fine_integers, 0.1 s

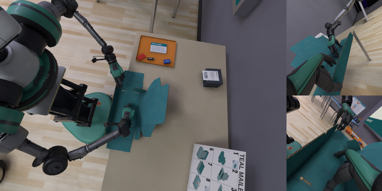R 446 -27 793, 2 5 -100, -8 100 5, 96, tips 14 -17 120, 24 104 125, 6 107 125, -10 40 66, -21 39 60. L 347 172 844, 20 -29 -94, -54 76 -35, 63, tips 15 -8 124, 23 -86 125, 6 -86 126, -10 -40 66, -21 -39 60. Base. Camera 538 -208 1756, -1 33 -94, 98 17 5
44557,-2714,79335,-1174,31203,788,9600,1437,-1672,11984,2374,10435,12479,617,10653,12491,-994,3993,6617,-2141,3946,6002,34689,17209,84379,-9064,28562,-5195,6258,1510,-804,12445,2340,-8568,12526,572,-8556,12552,-1039,-4037,6628,-2150,-3877,5999,0,0,0

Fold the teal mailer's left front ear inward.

44260,-3158,77980,-1254,31381,71,9600,1540,-1598,12074,2389,10602,12402,707,10121,12706,-1003,3999,6667,-2081,3921,6035,39360,16370,83979,-8981,28662,-5096,6269,1514,-804,12445,2310,-8542,12526,574,-8542,12549,-1048,-4040,6625,-2102,-3882,6034,-12,2,5
